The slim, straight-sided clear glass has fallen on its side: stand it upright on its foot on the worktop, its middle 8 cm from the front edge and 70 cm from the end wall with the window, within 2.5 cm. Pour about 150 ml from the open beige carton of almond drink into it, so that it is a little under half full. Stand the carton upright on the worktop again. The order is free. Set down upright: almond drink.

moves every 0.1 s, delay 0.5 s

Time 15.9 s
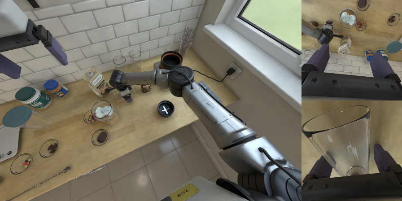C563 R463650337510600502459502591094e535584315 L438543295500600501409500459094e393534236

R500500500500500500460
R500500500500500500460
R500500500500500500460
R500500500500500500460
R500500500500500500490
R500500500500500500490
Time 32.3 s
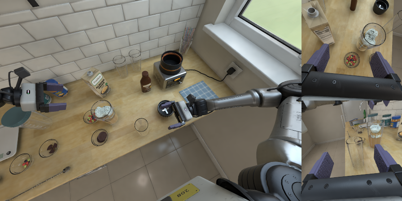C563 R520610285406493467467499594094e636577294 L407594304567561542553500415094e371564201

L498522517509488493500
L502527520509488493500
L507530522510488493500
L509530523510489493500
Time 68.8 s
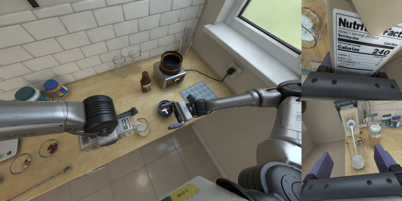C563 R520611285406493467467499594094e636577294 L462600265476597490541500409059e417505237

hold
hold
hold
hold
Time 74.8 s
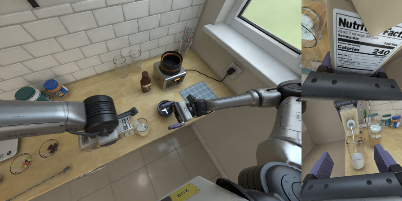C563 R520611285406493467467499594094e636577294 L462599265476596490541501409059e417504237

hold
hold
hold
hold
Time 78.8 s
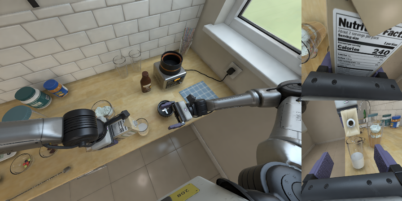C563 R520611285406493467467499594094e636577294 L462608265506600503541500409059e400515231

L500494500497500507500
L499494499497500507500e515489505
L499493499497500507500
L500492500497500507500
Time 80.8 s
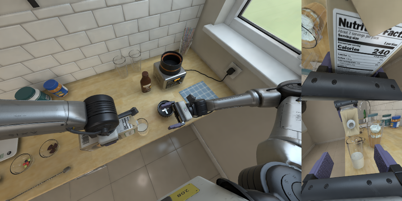C563 R520611285406493467467499594094e636577294 L462599265475596489541500409059e417505237

hold
hold
hold
hold
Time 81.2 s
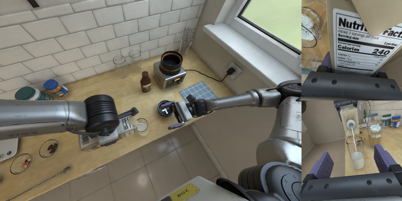C563 R520611285406493467467499594094e636577294 L462599265475596489541500409059e417505237

hold
hold
hold
hold
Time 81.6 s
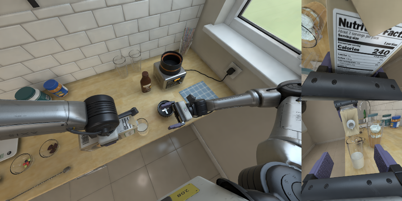C563 R520611285406493467467499594094e636577294 L462599265475596489541500409059e417505237

hold
hold
hold
hold
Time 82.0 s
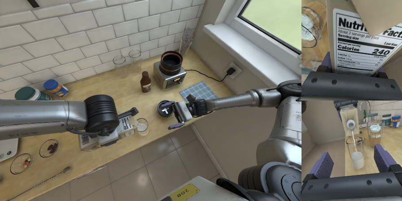C563 R520611285406493467467499594094e636577294 L462599265475596489541500409059e417505237

hold
hold
hold
L499504500502500496500
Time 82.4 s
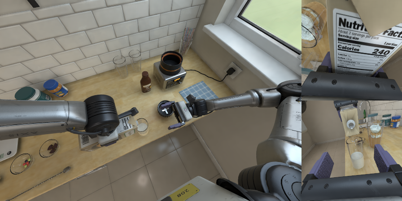C563 R520611285406493467467499594094e636577294 L462599265475596489541500409059e417505237

L499509499504500491500
L499511499505500488500
L500510499505500488500e479511491
L501510500505500488500
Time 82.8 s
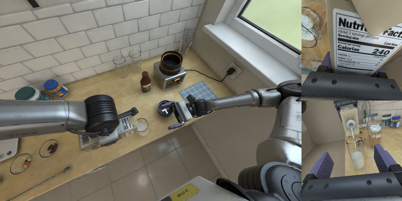C563 R520611285406493467467499594094e636577294 L462599265475596489541500409059e417505237

L501509501505500489500
L500506501504500491500
L500504500503500493500
L501503500502500496500
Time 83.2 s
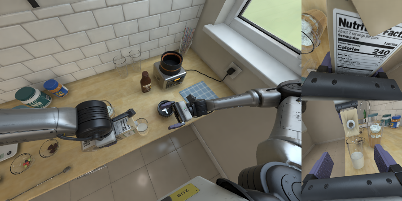C563 R520611285406493467467499594094e636577294 L462604265490599496541500409059e409510234

L500502501501500498500e493508499
hold
hold
hold
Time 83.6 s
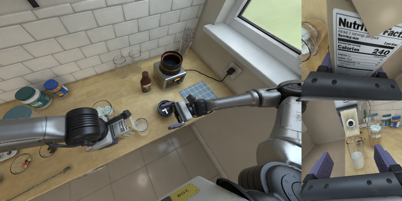C563 R520611285406493467467499594094e636577294 L462607265505600502541500409059e401515231

hold
hold
hold
hold
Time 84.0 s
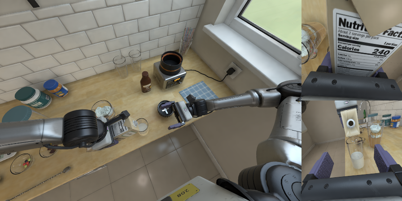C563 R520611285406493467467499594094e636578294 L462608265507600503541500409059e399517231

L501500500500500499500
L502501500501500498500
L502503501502500496500
L503504502502500495500
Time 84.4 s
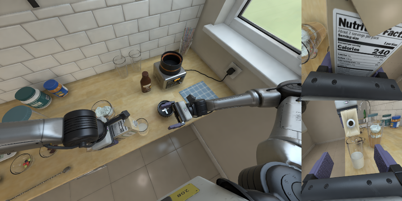C563 R520611285406493467467499594094e636578294 L462608265506600503541500409059e399517231

L503505502503500493500
L504505502504500490500e482522493
L503504501505500489500e475530489
L503503501505500489500
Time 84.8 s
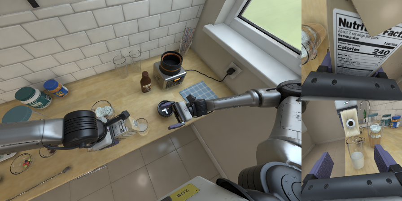C563 R520611285406493467467499594094e636578294 L463609265510599505541501409059e398518231

L503501501505500488500
L502498501505500488500
L501494500505500488500
L501489500506500488500
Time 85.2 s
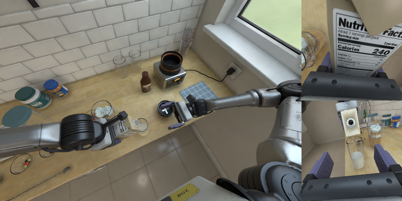C563 R520611285406493467467499594094e636577294 L464612266523597511541500409059e390527228

L500486500506500488500
L499484500505500488500
L498482501505500488500
L498482501505500488500
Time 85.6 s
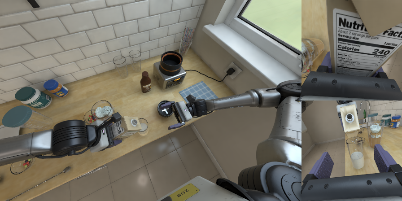C563 R520611285406493467467499594094e636578295 L465612266538591517541500409059e384534223

L498482502505500489500
L499481503505500489500
L499481504505500488500
L498481505505499487500
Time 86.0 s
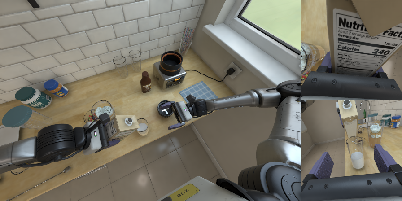C563 R520611285406493467467499594094e636578295 L465605267555579525541501409059e376541210

L496480507505499488500
L495479510505499488500
L493479513506499488500
L492480515506498488500
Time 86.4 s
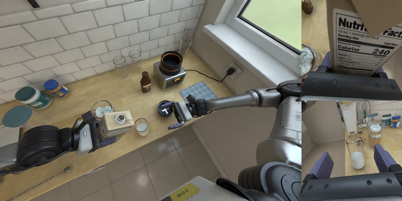C563 R520611285406493467467499594094e636578295 L464597268568566531541501409059e372547201

L491484516506496489500
L489489519506495489500
L485491524505494490500
L483492530505494491500
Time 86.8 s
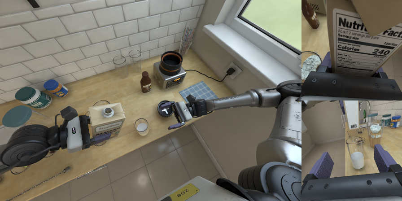C563 R520611285406493467467499594094e636578295 L462588272578550537542500409059e370555195

L483493533505493493500
L484495533504493494500
L483496533503493495500e502508512
L482497534503492495500
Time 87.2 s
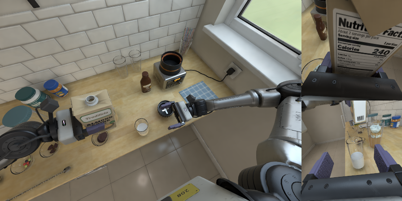C563 R520611285406493467467500594094e636578295 L457582280582533546549500413059e369563193

L481498533503491496500
L481500533502491497500
L480501533502491498500
L480502533502491498500
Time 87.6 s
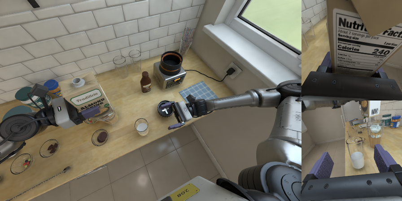C563 R520611285406493467467500594094e636578294 L449580294580522556557501418059e370569198

L481503531501490499500
L481505530500490499500
L480506531500491499500
L479508531501491500500
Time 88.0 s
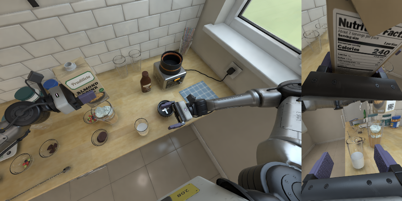C563 R520611285406493467467499594094e636577294 L441580309573517567567501426059e372572204

L481512530501490500500
L483518528500491500500
L486523524500492500500
L487526521500493500500
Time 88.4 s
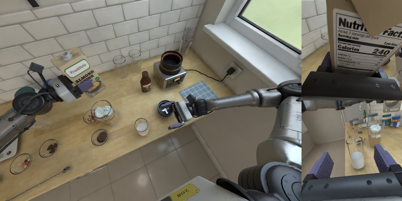C563 R520611285406493467467499594094e636577294 L432582322563515576577500436059e374574210

L489529518500494500500
L491530517500495500500
L493531515500496500500
L494531512500497500500
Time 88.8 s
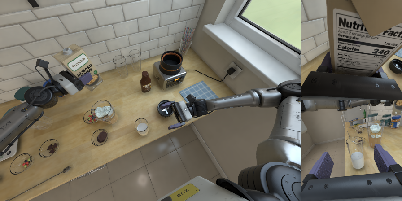C563 R520611285406493467467499594094e636577294 L424590334552514584585500447059e377579217

L496533509500497500500
L497534507
L498531505
L499529504
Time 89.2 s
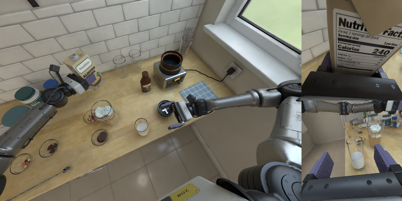C563 R520611285406493467467499594094e636577294 L420603342546515588589500454059e381589222

L499524503
L499520502e508514501
L500513501
L500508501500499500500
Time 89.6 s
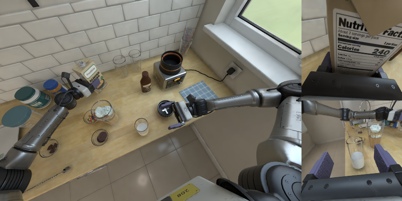C563 R520611285406493467467500594094e636577294 L418617345544515589590500456059e387602223

L499503500
hold
L500499500
hold
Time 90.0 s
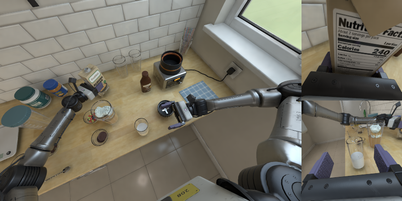C563 R520611285406493467467500594094e636577294 L418626346544515589590500456059e391609224

hold
hold
L500500500
L500501500
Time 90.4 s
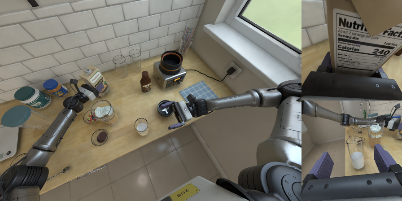C563 R520610285406493467467499594094e636577294 L418627346543515589590500457059e391609224

L500502500
L500503500
L500504500
L500504500
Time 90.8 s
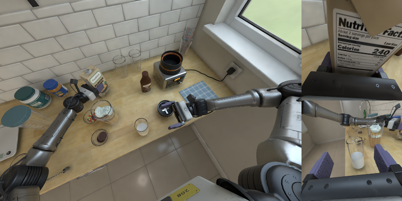C563 R520610285406493467467499594094e636577294 L418627346543515589590500457059e391609224

L500504500
L500503500
L500502500
L500501501
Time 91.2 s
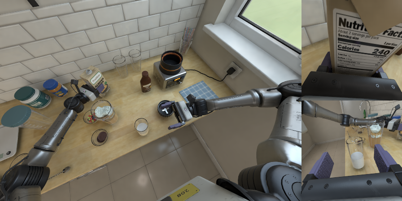C563 R520611285406493467467499594094e636577294 L418629346543515589590500457059e392611224

hold
hold
L499500500
hold
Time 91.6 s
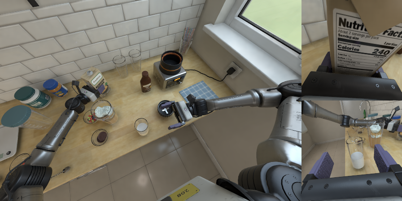C563 R520611285406493467467500594094e636577294 L418631346543515589590500457059e393612223

hold
hold
L500500500500500500535
hold
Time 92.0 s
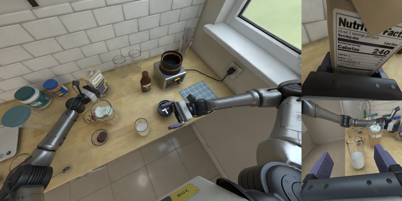C563 R520611285406493467467499594094e636577294 L418631346543515589590500457059e393612224

hold
hold
hold
hold
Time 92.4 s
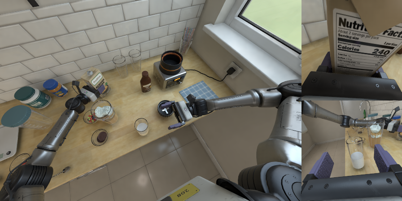C563 R520611285406493467467499594094e636577294 L418631346543515589590500457059e393612224

hold
hold
hold
hold
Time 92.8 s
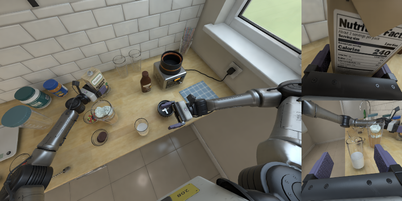C563 R520611285406493467467499594094e636577294 L418631346543515589590500457093e393612224

L499501497
L497501494
L495500489
L493499485
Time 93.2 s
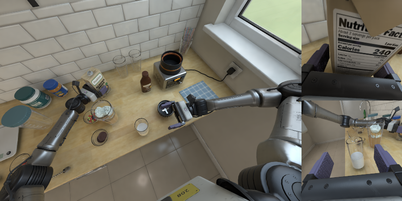C563 R520611285406493467467499594094e636577294 L418631346543515589590500457094e393612224

L490497481
L489495478
L488493477
L488491477
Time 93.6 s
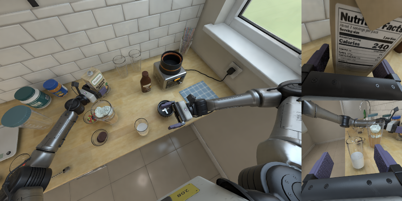C563 R520611285406493467467499594094e636577294 L417631343543515589590500457094e392613221

L489487478
L491484479
L491482481
L491481483
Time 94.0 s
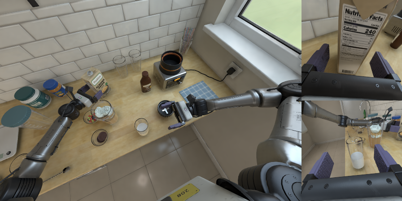C563 R520611285406493467467499594094e636577294 L412629334543515589590500457094e386611212

L493482487
L495484491
L497488495
L498492497
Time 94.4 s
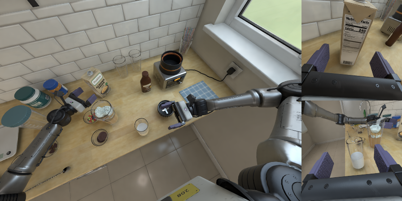C563 R520610285406493467467499594094e636577294 L408622325543515589590500457094e380606202

hold
hold
hold
hold
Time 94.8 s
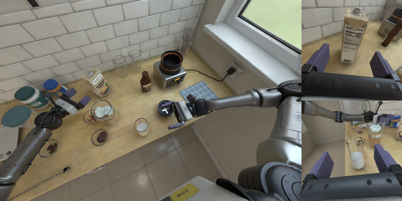C563 R520611285406493467467499594094e636577294 L406616320543515589590500457094e377600198

hold
hold
hold
hold
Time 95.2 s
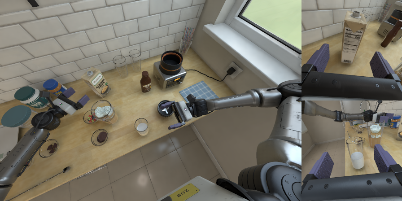C563 R520611285406493467467499594094e636577294 L406615320543515589590500457094e377600198

hold
hold
hold
hold
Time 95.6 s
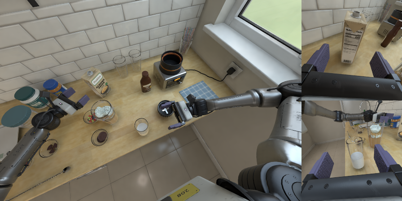C563 R520611285406493467467499594094e636577294 L405615320543515589590500457094e377600198

hold
hold
hold
hold
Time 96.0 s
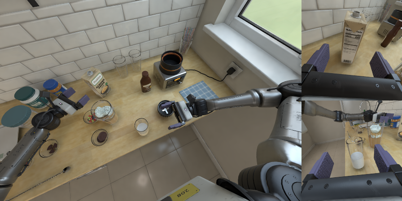C563 R520610285406493467467499594094e636577294 L405615320543515589590500457094e377600198

hold
hold
hold
hold
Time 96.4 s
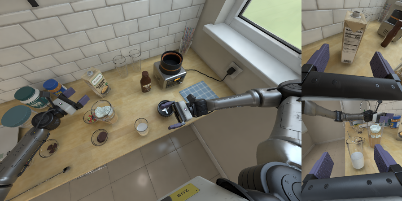C563 R520610285406493467467499594094e636577294 L406615320543515589590500457094e377600198

done
